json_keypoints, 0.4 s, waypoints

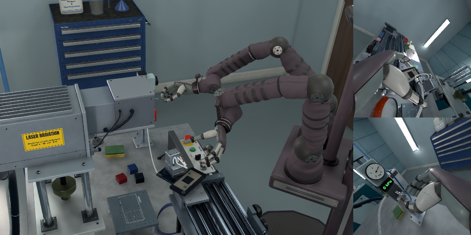R 785 65 1031, 46 81 -38, 87 -50 0, 20, tips 15 25 140, 21 59 141, 4 59 140, -12 60 136, -27 63 121. L 419 537 1162, 59 75 -31, 79 -61 4, 110, tips 15 21 139, 24 -105 140, 6 -104 140, -9 -32 70, -23 -32 63. Camera -15 1635 2103, 35 -75 -56, -90 -44 3
{"right": {"points": [729.5, -31.3, 1075.8, 767.4, 75.2, 1030.7, 801.9, 55.5, 1030.8], "thumb": [14.6, 24.7, 140.1], "index": [20.7, 59.4, 140.5], "middle": [4.1, 59.4, 140.2], "ring": [-12.5, 60.3, 136.0], "little": [-27.4, 63.1, 120.8]}, "left": {"points": [348.8, 447.5, 1199.3, 471.0, 497.4, 1164.5, 367.8, 576.7, 1159.5], "thumb": [14.9, 20.7, 138.6], "index": [23.7, -104.7, 140.3], "middle": [6.5, -104.3, 140.3], "ring": [-8.7, -32.1, 70.3], "little": [-22.6, -31.9, 63.1]}}

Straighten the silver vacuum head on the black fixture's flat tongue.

{"right": {"points": [710.1, -34.2, 1063.7, 747.9, 72.4, 1018.8, 782.4, 52.7, 1018.7], "thumb": [14.5, 24.7, 140.1], "index": [21.0, 59.0, 140.0], "middle": [4.1, 59.5, 140.3]}, "left": {"points": [351.3, 450.4, 1198.9, 473.9, 499.9, 1164.3, 370.4, 579.8, 1159.4], "thumb": [14.7, 21.4, 138.1], "middle": [6.5, -104.8, 139.9], "ring": [-8.7, -32.0, 69.6], "little": [-22.6, -31.8, 63.2]}}
